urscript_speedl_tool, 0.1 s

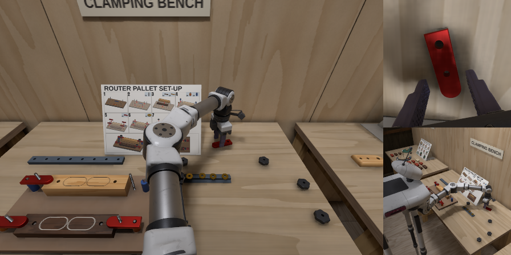R 125 551 642, 0 100 1, 30 1 -95, 50. Base. Head 0 37. Camera 581, 0 60 80, 100 0 0

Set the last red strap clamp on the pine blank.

speedl(in_tool([0.000, -0.001, 0.043, 0.00, 0.00, 0.00]), a=5)
rq_move(140)
set_base([0.000, 0.000, 0.00])
set_head([0.00, 0.00])
